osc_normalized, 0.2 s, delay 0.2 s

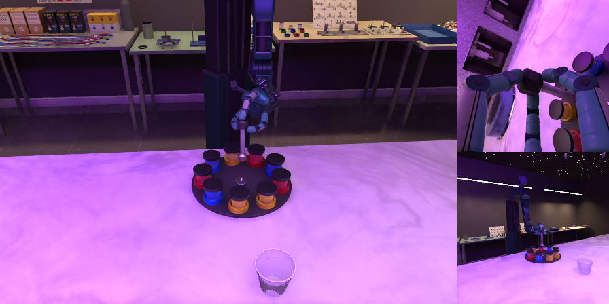R 412 -437 217, 38 -91 -17, -6 16 -99, 29, tips 0 -22 153, 20 11 152, -21 12 152. Base. Camera 1013 -1057 671, -62 57 -54, 68 73 0

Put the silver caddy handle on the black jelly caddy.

[0.000, 0.000, 0.000, 0.000, 0.000, 0.000, 0.80, 0.000, 0.000, 0.000, 0.000, 0.000, 0.000, 0.000, 0.000, 0.000, 0.002, 0.000, 0.000]
